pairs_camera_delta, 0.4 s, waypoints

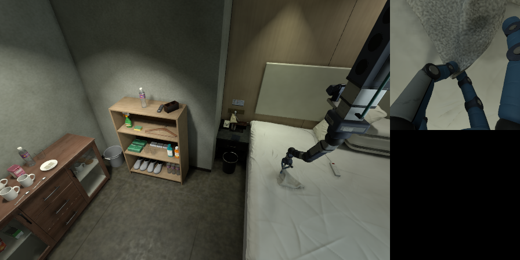R 976 412 1924, 0 81 59, -74 -40 54, 0, tips 0 -4 147, 90 0 145, -1 9 151, -90 0 145. Base. Camera 1529, 0 -80 -60

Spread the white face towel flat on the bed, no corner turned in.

position x=-1 y=+2 z=-2 rotation rx=-0.1 ry=+0.5 rz=+0.4 grip=+1 thumb thumb_x=+0 thumb_y=+29 thumb_z=-22 index index_x=+1 index_y=+0 index_z=+0 middle middle_x=+0 middle_y=-47 middle_z=-40 ring ring_x=+0 ring_y=+0 ring_z=+0 | base forward=-3 left=+1 turn_left=+0.0
